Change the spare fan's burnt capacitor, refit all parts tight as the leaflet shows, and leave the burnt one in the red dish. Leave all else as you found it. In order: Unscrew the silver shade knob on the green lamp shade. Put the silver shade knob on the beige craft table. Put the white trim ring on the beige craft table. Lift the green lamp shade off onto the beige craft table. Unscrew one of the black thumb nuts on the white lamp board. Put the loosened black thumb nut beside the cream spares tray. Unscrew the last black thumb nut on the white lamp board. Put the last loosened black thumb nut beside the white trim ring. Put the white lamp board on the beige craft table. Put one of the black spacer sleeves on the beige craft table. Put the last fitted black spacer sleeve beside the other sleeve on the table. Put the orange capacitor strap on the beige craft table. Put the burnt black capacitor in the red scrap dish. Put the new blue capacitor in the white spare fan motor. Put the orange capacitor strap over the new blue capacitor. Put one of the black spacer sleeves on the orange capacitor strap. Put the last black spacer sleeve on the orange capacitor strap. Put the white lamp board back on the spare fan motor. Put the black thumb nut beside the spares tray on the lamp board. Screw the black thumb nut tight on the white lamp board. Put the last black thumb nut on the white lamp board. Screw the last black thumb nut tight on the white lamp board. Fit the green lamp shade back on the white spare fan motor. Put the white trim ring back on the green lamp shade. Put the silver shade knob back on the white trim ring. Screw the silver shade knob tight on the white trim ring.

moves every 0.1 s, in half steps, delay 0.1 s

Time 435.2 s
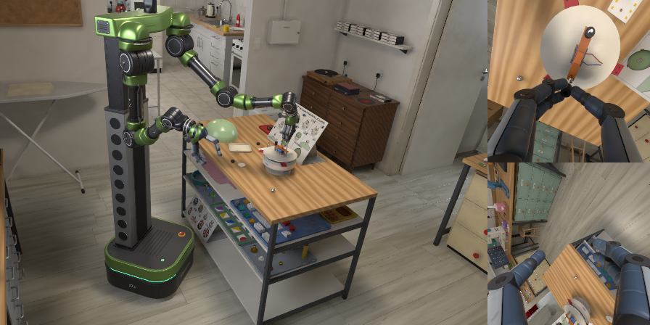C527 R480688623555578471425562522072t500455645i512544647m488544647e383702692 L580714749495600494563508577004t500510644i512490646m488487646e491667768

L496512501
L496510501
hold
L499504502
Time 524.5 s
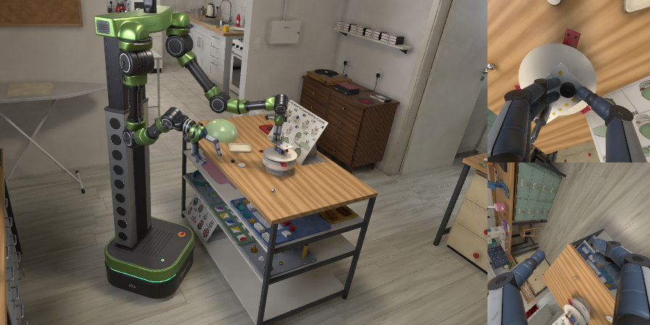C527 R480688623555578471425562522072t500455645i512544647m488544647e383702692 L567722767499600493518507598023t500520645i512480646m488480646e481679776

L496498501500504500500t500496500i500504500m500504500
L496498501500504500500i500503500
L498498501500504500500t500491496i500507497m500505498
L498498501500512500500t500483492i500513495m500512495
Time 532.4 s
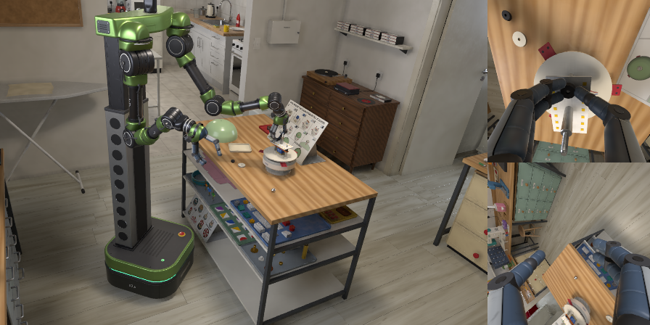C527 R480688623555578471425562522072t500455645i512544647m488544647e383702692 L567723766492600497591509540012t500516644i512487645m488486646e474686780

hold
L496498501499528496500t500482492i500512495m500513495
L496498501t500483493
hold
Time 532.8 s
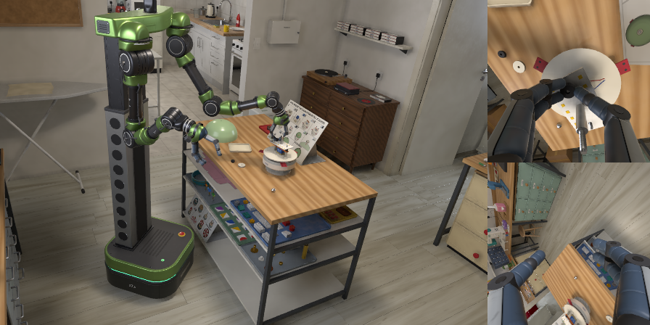C527 R480688623555578471425562522072t500455645i512544647m488544647e383702692 L567723766493600500600507503012t500516644i512487645m488486646e471688783

hold
L496498501500498500500t500487495i500509497m500510497
L496498501500490500500t500496498i500503499m500503499
L496498501500460500500t500501500i500499500m500499500
L496498501501424502500t500502500i500498500m500498500
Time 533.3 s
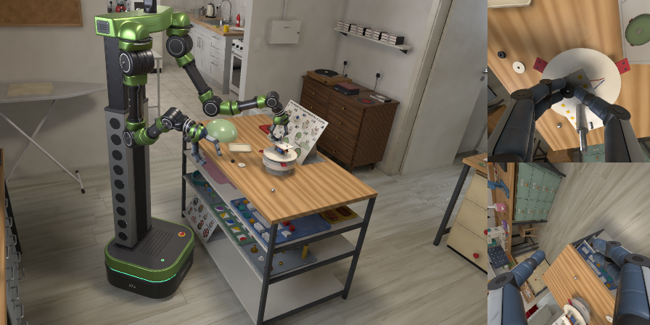C527 R480688623555578471425562522072t500455645i512544647m488544647e383702692 L567723766493600499600507504013t500517644i512487646m488486646e471688783

L497498503501398502500t500502500i500496500m500497500
L497498503500384500500t500502500m500497500
L499498502502378499500
L499498502502376499500
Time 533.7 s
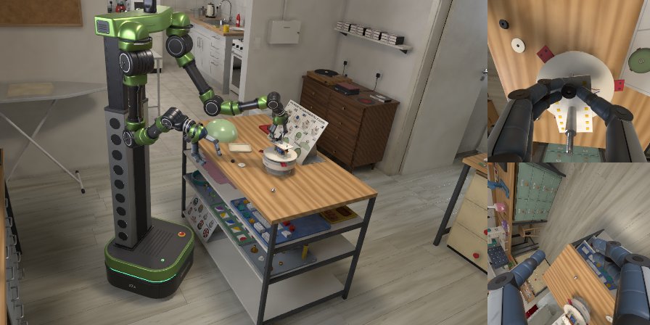C527 R480688623555578471425562522072t500455645i512544647m488544647e383702692 L566722766493600496587508548020t500520645i512484646m488483646e473686780

L499498502502376499500
L499498502502384499500i500498500m500498500
L499498502502414499500
Li500498500
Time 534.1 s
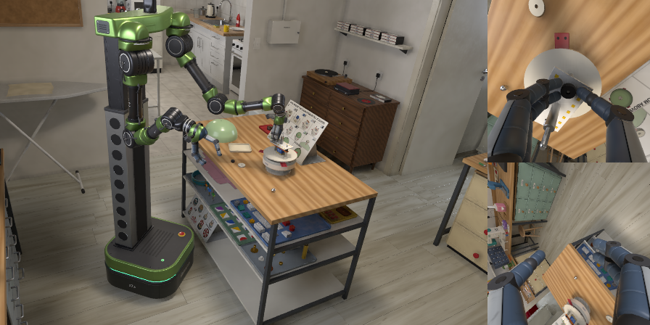C527 R480688623555578471425562522072t500455645i512544647m488544647e383702692 L566723767497600492539508592022t500521644i512482646m488481646e479681777

Li500498500m500499500
hold
hold
Lm500499500
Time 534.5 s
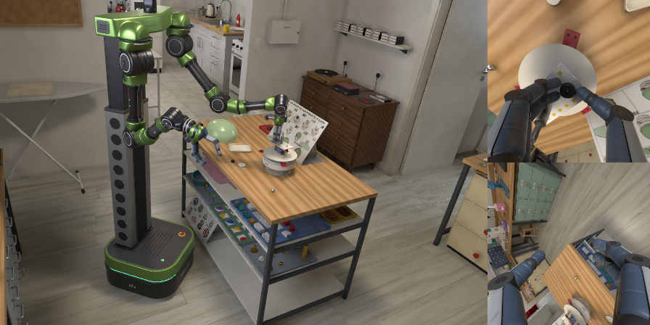C527 R480688623555578471425562522072t500455645i512544647m488544647e383702692 L567722767499600493519507598024t500521644i512480646m488480646e481679776

Lt500498501i500503501m500503500
Lt500497501m500504500
L498498501500502500500i500504501
Li500501500m500501500
L496500501500504500500t500493498i500506498m500506499
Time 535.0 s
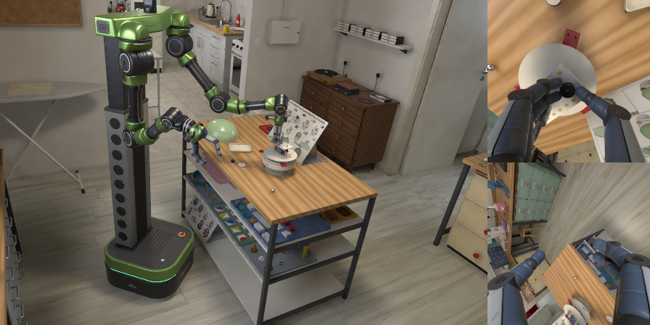C527 R480688623555578471425562522072t500455645i512544647m488544647e383702692 L567722767498600493519507598019t500518645i512483647m488483646e481679776

L496500501500504500500t500486494i500512495m500511496
L498498501500510500500t500484493i500513495m500512495
L498498501500540500500i500511496m500512496
L498496501500574500500t500487495i500510497
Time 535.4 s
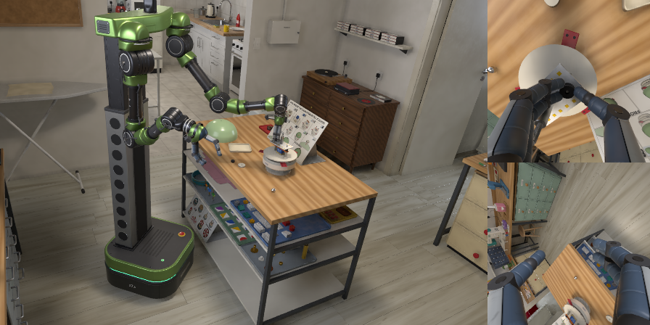C527 R480688623555578471425562522072t500455645i512544647m488544647e383702692 L567723767498600493523507597013t500516644i512486646m488484646e481679776

L498496501500600500500
L498496501499606498500t500485494i500511496m500512496
L498496501499580498500t500483493i500512495m500513495
L498498501501548498500
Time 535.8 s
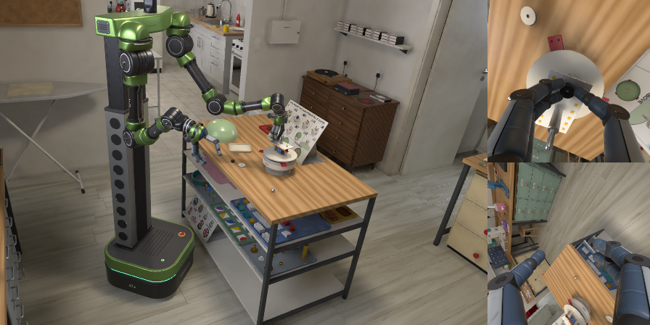C527 R480688623555578471425562522072t500455645i512544647m488544647e383702692 L567723767494600494566508575013t500516644i512486646m488485646e477683778

Lt500484493
Lt500485494i500511496m500512495
hold
hold
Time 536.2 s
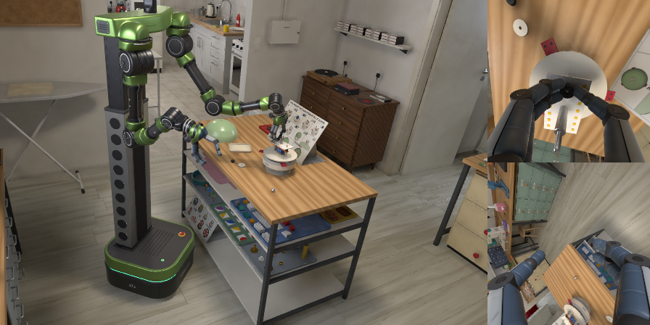C527 R480688623555578471425562522072t500455645i512544647m488544647e383702692 L567723767494600496576507565013t500516644i512486646m488485646e474685779

L496498499498538501500
L496498499498576501500t500486494i500510496
L498498499498608501500m500511496
L498498499499614498500
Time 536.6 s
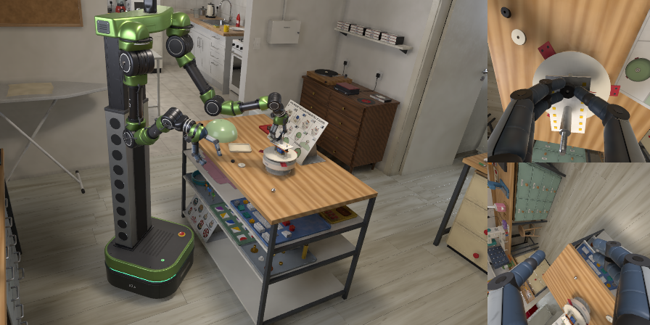C527 R480688623555578471425562522072t500455645i512544647m488544647e383702692 L567723766493600497588508546013t500516645i512486646m488485646e473686780

L498498501499586498500
hold
L496498501499522498500
hold
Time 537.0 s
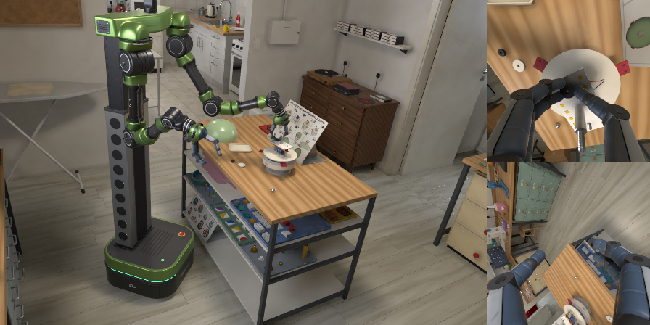C527 R480688623555578471425562522072t500455645i512544647m488544647e383702692 L567723766493600500600507505013t500516644i512486646m488486646e471688782

hold
hold
L496498501500500500500t500489496i500507498m500508497
L496498501500492500500t500496499i500502499m500503499
L494498502500460500500t500501500i500499500m500499500
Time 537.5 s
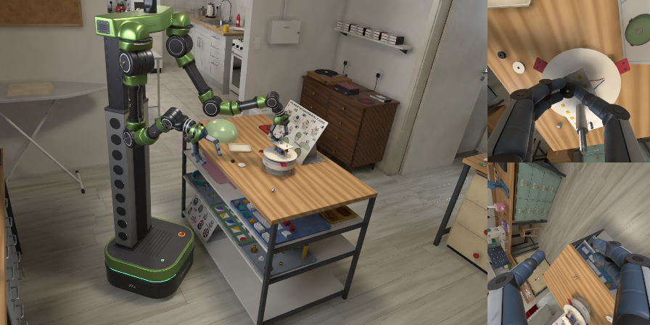C527 R480688623555578471425562522072t500455645i512544647m488544647e383702692 L567723766493600500600507503013t500516645i512486646m488485646e471688783

L495498503500424500500t500502500i500498500m500498500
L495498503500396500500t500503500i500497500m500497500
L497498503500384500500i500496500m500496500
L499498502500380500500t500502500m500497500
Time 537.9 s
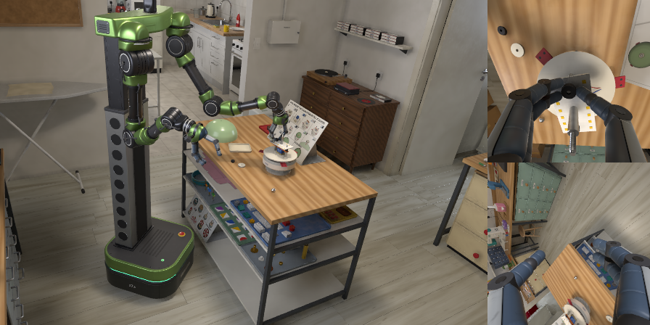C527 R480688623555578471425562522072t500455645i512544647m488544647e383702692 L566722766493600497591508541019t500520645i512484646m488483646e472687781

L499498502502378499500t500501499
L499498502502376499500
L499498502502382499500i500498500m500499500
L499496502502414499500t500500501
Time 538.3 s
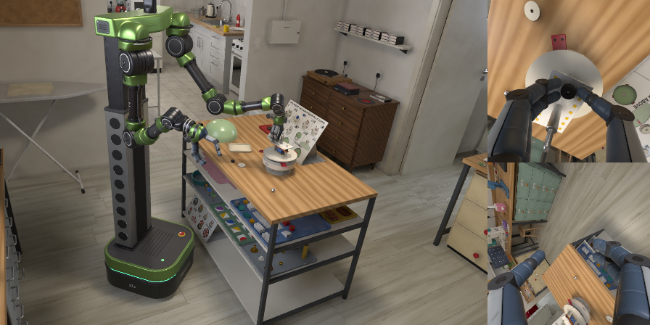C527 R480688623555578471425562522072t500455645i512544647m488544647e383702692 L566723767496600493546508588023t500521644i512481646m488481646e477683778

L499496502502450499500t500501501i500498500m500499500
Lm500499500
Lm500499500
Li500499500
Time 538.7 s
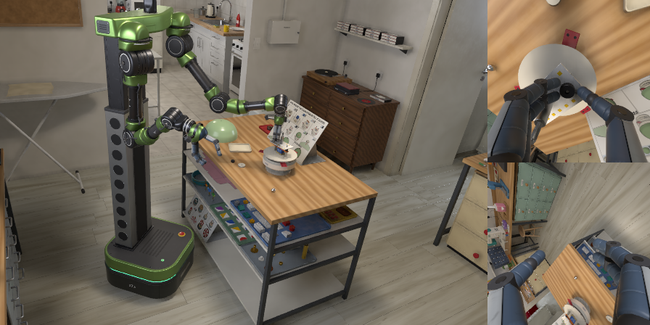C527 R480688623555578471425562522072t500455645i512544647m488544647e383702692 L566722767499600493519507598025t500522645i512479646m488479646e481679776

Lt500501500
Lt500497501i500503501m500503501
L498500501500502500500t500496500m500504500
Lt500496500i500504500m500504500
L498498501500504500500t500499500i500501500m500501500
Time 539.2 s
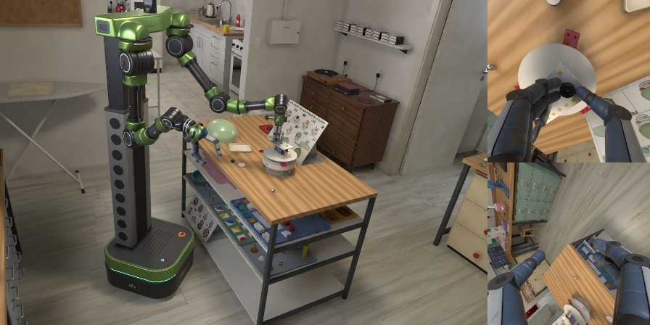C527 R480688623555578471425562522072t500455645i512544647m488544647e383702692 L567722767499600493519507598021t500519645i512481647m488482647e481679776

L498498501t500492497i500506498m500506498
L498498501500504500500t500484493i500513495m500513495
L498498501500510500500
L498498501500540500500t500487495i500509497m500511496
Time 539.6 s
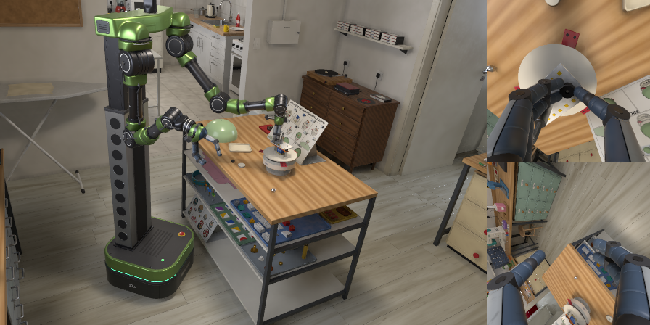C527 R480688623555578471425562522072t500455645i512544647m488544647e383702692 L566723767498600493520507598014t500516644i512485645m488484646e481679776

L499498498500574500500t500485494i500510496m500513495
L499498498500600500500m500512496
L498498499500606500500t500483492i500512495m500513495
L498496501499580498500t500481491i500514494m500515494
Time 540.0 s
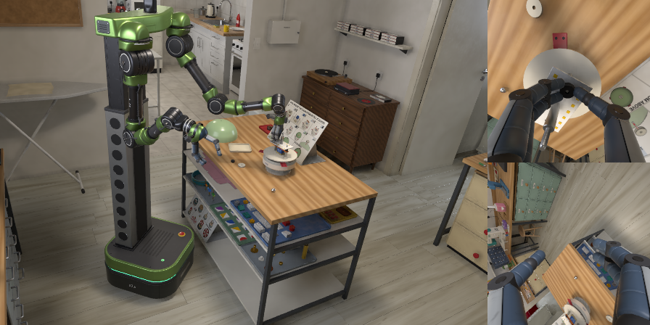C527 R480688623555578471425562522072t500455645i512544647m488544647e383702692 L567723767495600494555508583013t500515644i512486645m488485646e478682777

L498496501499548498500t500479490i500516494m500516494
Li500515494m500516493
hold
Lt500480491
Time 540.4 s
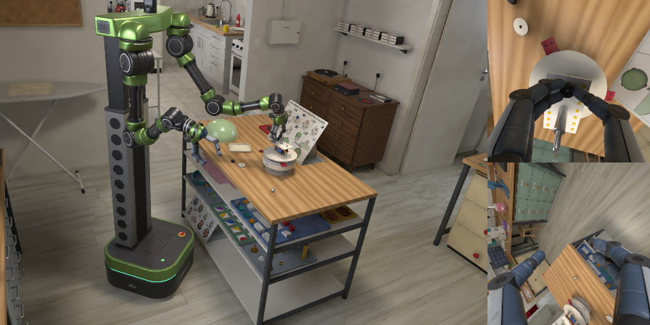C527 R480688623555578471425562522072t500455645i512544647m488544647e383702692 L567723767494600495575507565012t500515644i512486645m488485646e475685779

hold
L496498501500508500500
L496498499500540500500
L496498499500576500500
L496498499500604500500
